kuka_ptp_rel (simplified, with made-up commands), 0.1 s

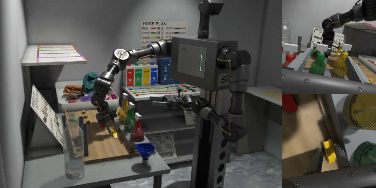R joints 86 5 -127 50 -65 40 71, 563 -151 50, -35 14 -93, -86 35 38, 31. L joints 1 11 -78 130 53 -16 -21, 371 -36 222, 88 -47 9, -47 -88 0, 86. Torso joints 804. Base. Camera 1287 1106 695, -56 -77 -29, -81 58 2

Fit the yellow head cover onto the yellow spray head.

R: PTP_REL {A1 -0.28, A2 -0.12, A3 -0.14, A4 -0.35, A5 0.15, A6 0.02, A7 -0.11}
